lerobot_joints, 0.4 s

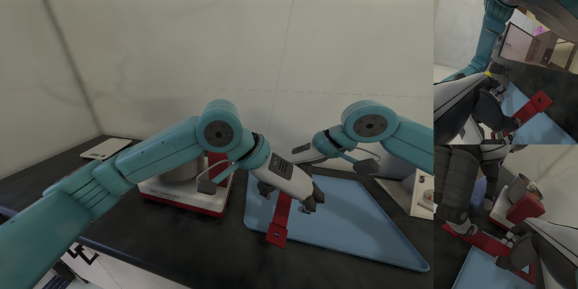R joints 96 56 -66 113 96 -78 -1, 480 -192 158, -6 -7 -100, 53 84 -9, 26, tips 15 27 124, 22 68 125, 5 68 125. L joints 93 5 -62 102 86 -70 -31, 404 -144 199, 32 -28 -91, 47 88 -10, 53, tips 15 -13 125, 21 -81 126, 4 -81 125. Torso joints 225. Base. Head 0 29. Camera 193 0 454, 87 0 -49, 0 -100 0
{"right_j1.pos": 96.3, "right_j2.pos": 56.4, "right_j3.pos": -65.7, "right_j4.pos": 112.7, "right_j5.pos": 96.4, "right_j6.pos": -77.8, "right_j7.pos": -1.1, "right_grip.pos": 27, "right_thumb_x.pos": 15.4, "right_thumb_y.pos": 26.7, "right_thumb_z.pos": 124.3, "right_index_x.pos": 21.7, "right_index_y.pos": 67.7, "right_index_z.pos": 125.3, "right_middle_x.pos": 4.6, "right_middle_y.pos": 68.3, "right_middle_z.pos": 124.8, "left_j1.pos": 93.2, "left_j2.pos": 5.4, "left_j3.pos": -62.1, "left_j4.pos": 102.3, "left_j5.pos": 85.6, "left_j6.pos": -69.5, "left_j7.pos": -31.2, "left_grip.pos": 55, "left_thumb_x.pos": 15.2, "left_thumb_y.pos": -12.7, "left_thumb_z.pos": 124.7, "left_index_x.pos": 21.2, "left_index_y.pos": -80.9, "left_index_z.pos": 125.6, "left_middle_x.pos": 3.6, "left_middle_y.pos": -80.8, "left_middle_z.pos": 125.0, "t1.pos": 224.5, "forward.pos": 0.0, "left.pos": 0.0, "turn_left.pos": 0.0, "pan.pos": 0.1, "tilt.pos": 29.4}

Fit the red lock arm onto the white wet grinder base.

{"right_j1.pos": 96.8, "right_j2.pos": 54.3, "right_j3.pos": -65.4, "right_j4.pos": 113.7, "right_j5.pos": 97.4, "right_j6.pos": -78.9, "right_j7.pos": -1.7, "right_grip.pos": 12, "right_thumb_x.pos": 17.4, "right_thumb_y.pos": 49.9, "right_thumb_z.pos": 117.1, "right_index_x.pos": 20.7, "right_index_y.pos": 52.1, "right_index_z.pos": 120.5, "right_middle_x.pos": 4.4, "right_middle_y.pos": 61.0, "right_middle_z.pos": 122.3, "left_j1.pos": 93.2, "left_j2.pos": 5.4, "left_j3.pos": -62.1, "left_j4.pos": 102.3, "left_j5.pos": 85.5, "left_j6.pos": -69.5, "left_j7.pos": -31.2, "left_grip.pos": 55, "left_thumb_x.pos": 15.3, "left_thumb_y.pos": -12.7, "left_thumb_z.pos": 124.6, "left_index_x.pos": 21.2, "left_index_y.pos": -80.9, "left_index_z.pos": 125.6, "left_middle_x.pos": 3.7, "left_middle_y.pos": -80.9, "left_middle_z.pos": 125.0, "t1.pos": 224.3, "forward.pos": 0.0, "left.pos": 0.2, "turn_left.pos": 0.0, "pan.pos": 0.1, "tilt.pos": 29.4}
